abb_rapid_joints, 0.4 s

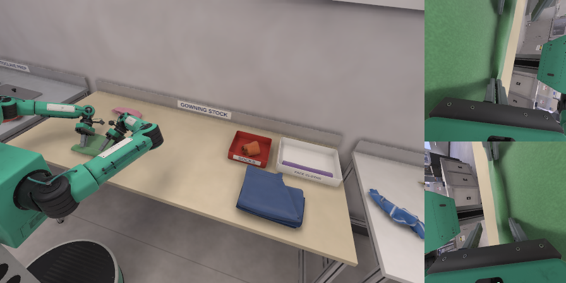R joints 94 22 -111 78 -30 90 -36, 521 -47 46, -75 32 -58, 61 -1 -79, 61. L joints 90 27 -108 76 -37 96 -41, 532 111 26, -76 -27 -59, -62 2 79, 3. Torso joints 530. Base. Camera -243 -822 901, 76 17 -62, 27 -96 7
T_ROB_R: MoveAbsJ [93.5,22.3,-111.2,77.6,-30.1,89.5,-36.1], vmax, fine, tool0;
T_ROB_R: g_MoveTo 61.3;
T_ROB_L: MoveAbsJ [89.6,27.3,-107.8,75.8,-37.1,96.5,-40.6], vmax, fine, tool0;
T_ROB_L: g_MoveTo 3.4;
Set_torso [530.3];
Set_base [0.0,0.0,0.0];

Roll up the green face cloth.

T_ROB_R: MoveAbsJ [96.3,22.5,-111.8,78.4,-34.0,85.6,-37.6], vmax, fine, tool0;
T_ROB_R: g_MoveTo 64.3;
T_ROB_L: MoveAbsJ [89.7,27.3,-107.8,75.8,-36.9,96.6,-40.5], vmax, fine, tool0;
T_ROB_L: g_MoveTo 0.0;
Set_torso [528.8];
